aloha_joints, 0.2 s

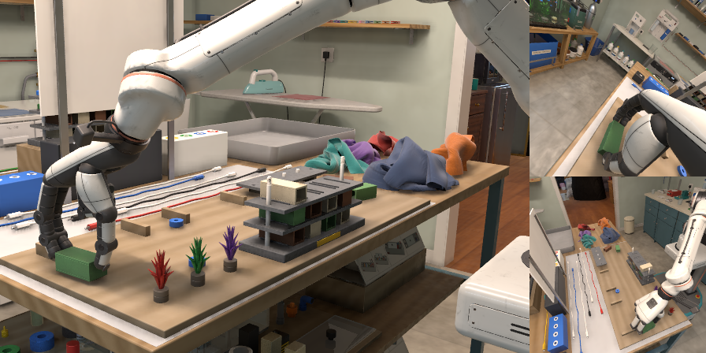R joints -40 40 80 -48 39 52, 675 443 903, 0 0 -100, 100 9 0, 70, tips 22 21 176, 33 112 178, 9 112 178, -14 57 88, -30 56 79. Torso joints 499. Base. Camera -74 975 1233, 59 -78 -23, -79 -61 3
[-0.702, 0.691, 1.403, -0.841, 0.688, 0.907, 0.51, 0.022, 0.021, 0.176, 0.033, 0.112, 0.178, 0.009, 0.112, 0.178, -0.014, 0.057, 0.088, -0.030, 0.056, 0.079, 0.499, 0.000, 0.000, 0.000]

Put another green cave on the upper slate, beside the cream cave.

[-0.701, 0.671, 1.394, -0.822, 0.716, 0.868, 0.40, 0.023, 0.041, 0.173, 0.032, 0.101, 0.177, 0.008, 0.101, 0.176, -0.014, 0.058, 0.084, -0.029, 0.057, 0.077, 0.499, 0.000, 0.000, 0.000]
